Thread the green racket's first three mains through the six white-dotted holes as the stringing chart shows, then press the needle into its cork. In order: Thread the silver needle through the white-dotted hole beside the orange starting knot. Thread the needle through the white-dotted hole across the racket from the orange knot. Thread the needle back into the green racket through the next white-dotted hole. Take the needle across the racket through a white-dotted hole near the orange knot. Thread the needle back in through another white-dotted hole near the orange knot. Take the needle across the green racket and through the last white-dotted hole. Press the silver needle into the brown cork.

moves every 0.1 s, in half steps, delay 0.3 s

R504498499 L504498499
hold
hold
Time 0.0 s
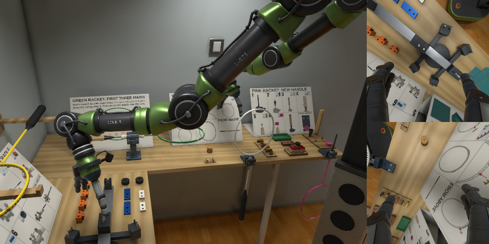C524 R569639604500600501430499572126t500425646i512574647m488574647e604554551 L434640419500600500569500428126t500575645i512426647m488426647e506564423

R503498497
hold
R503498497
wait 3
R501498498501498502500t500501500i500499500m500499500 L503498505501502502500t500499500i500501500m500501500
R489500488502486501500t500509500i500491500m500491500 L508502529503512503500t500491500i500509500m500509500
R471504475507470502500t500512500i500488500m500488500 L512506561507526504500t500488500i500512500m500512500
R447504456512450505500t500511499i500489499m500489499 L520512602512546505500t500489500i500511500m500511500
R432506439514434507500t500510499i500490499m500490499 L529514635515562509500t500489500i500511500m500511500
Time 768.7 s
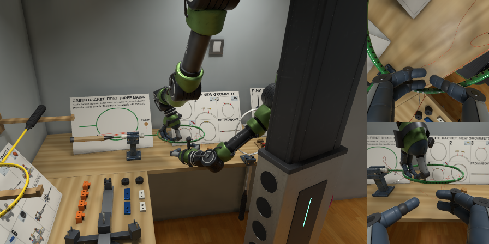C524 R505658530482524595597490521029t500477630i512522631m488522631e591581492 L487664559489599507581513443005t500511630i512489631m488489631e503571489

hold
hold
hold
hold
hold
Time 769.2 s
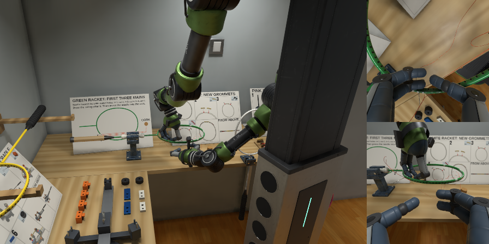C524 R505658530482524595597490521029t500477630i512522631m488522631e591581492 L487664559489599507581513443005t500511630i512489631m488489631e503571489

Lm500501499
hold
hold
hold
hold
hold
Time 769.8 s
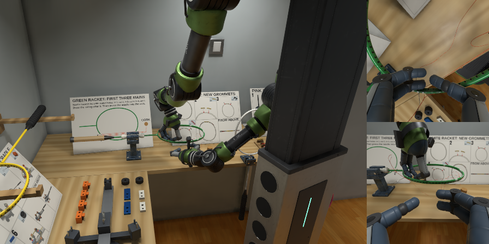C524 R505658530482524595597490521029t500477630i512522631m488522631e591581492 L487664559489599507581513443005t500511630i512489631m488490630e503571489

Lm500500501
hold
Lt500501500
hold
hold
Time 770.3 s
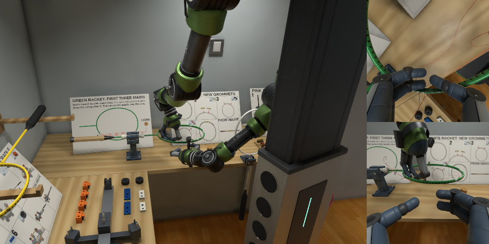C524 R505658530482524595597490521029t500477630i512522631m488522631e591581492 L487664559489599507581513443005t500511630i512489631m488490630e503571489

hold
hold
Lm500499500
Lt500499500
hold
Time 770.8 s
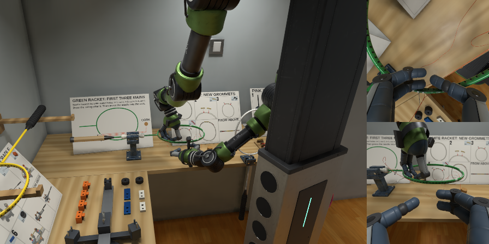C524 R505658530482524595597490521029t500477630i512522631m488522631e591581492 L487664559489599507581513443006t500512629i512489631m488490631e503571489

hold
hold
hold
Lt500501500
hold
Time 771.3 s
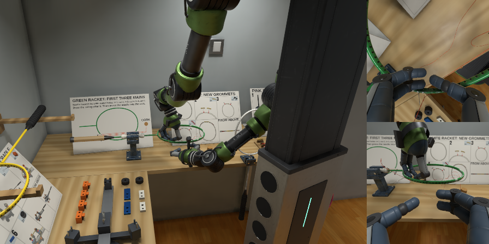C524 R505658530482524595597490521029t500477630i512522631m488522631e591581492 L487664559489599507581513443005t500511629i512489631m488489631e503571489

hold
hold
L502498501
L505494505
L506490507
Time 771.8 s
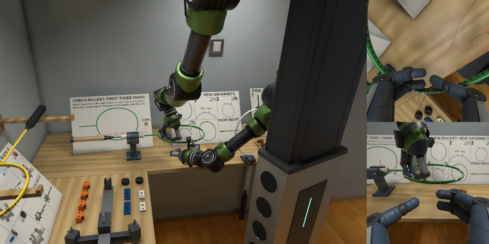C524 R505658530482524595597490521029t500477630i512522631m488522631e591581492 L487664559489599507581513443006t500512629i512489631m488489631e503571489

L505484505
L505480503
L505478503
L507478502
L507476502
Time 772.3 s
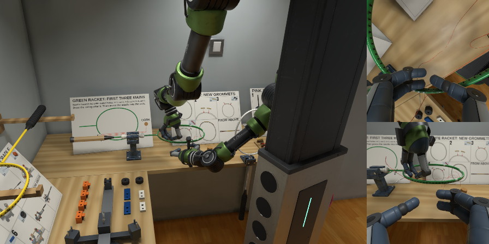C524 R504658530482524595597490521029t500477630i512522631m488522631e591581492 L487663560489599507581513443006t500512629i512489631m488489631e503571489

L505478503
L503480503
L502486501
hold
hold
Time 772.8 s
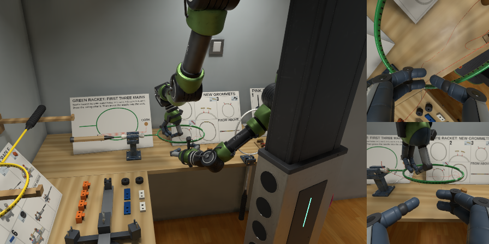C524 R505658530482524595597490521029t500477630i512522631m488522631e591581492 L488659560489599507581513443006t500512629i512489631m488489631e504572488

hold
hold
hold
hold
hold
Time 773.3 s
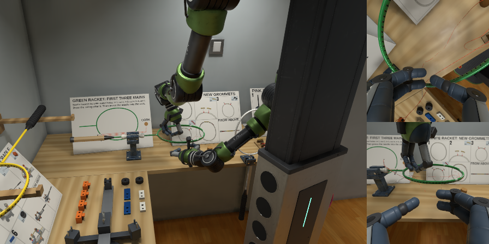C524 R505658530482524595597490521029t500477630i512522631m488522631e591581492 L488658561489599507581513443006t500512629i512489631m488489631e504572488

hold
hold
hold
hold
hold
hold
